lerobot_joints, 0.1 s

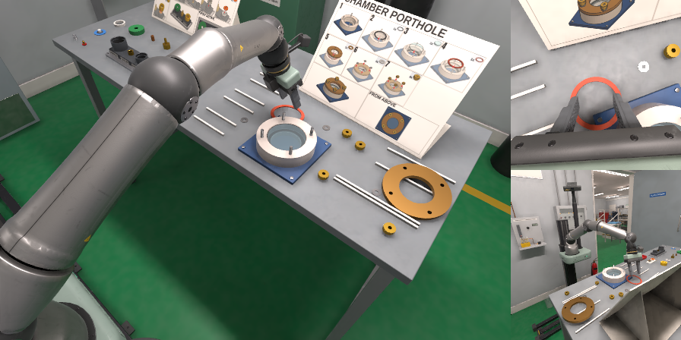R joints -2 60 18 48 -33 57 -142, 809 78 60, 35 -16 -92, -26 -96 7, 50. Torso joints 505. Base. Camera 174 -328 621, 50 41 -76, 66 -75 2
{"j1.pos": -2.2, "j2.pos": 60.0, "j3.pos": 18.0, "j4.pos": 48.3, "j5.pos": -33.2, "j6.pos": 57.3, "j7.pos": -142.4, "grip.pos": 46, "t1.pos": 504.9, "forward.pos": 0.0, "left.pos": 0.0, "turn_left.pos": 0.0}

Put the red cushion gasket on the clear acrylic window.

{"j1.pos": -2.1, "j2.pos": 62.4, "j3.pos": 18.4, "j4.pos": 46.0, "j5.pos": -32.7, "j6.pos": 58.7, "j7.pos": -143.5, "grip.pos": 46, "t1.pos": 505.0, "forward.pos": 0.0, "left.pos": 0.0, "turn_left.pos": 0.0}
